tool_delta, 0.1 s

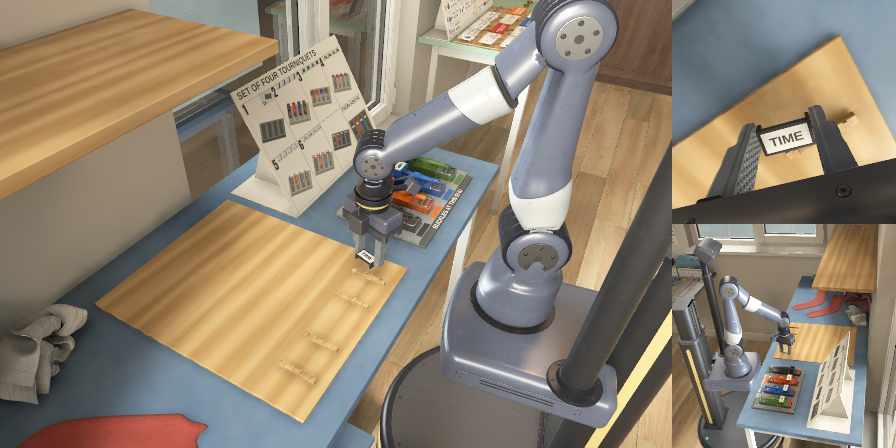R 69 662 731, 0 100 -1, 68 0 -74, 42. Base. Camera 698, 0 63 78, 100 0 0

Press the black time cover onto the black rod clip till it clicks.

R516485476500500515490 B500500500
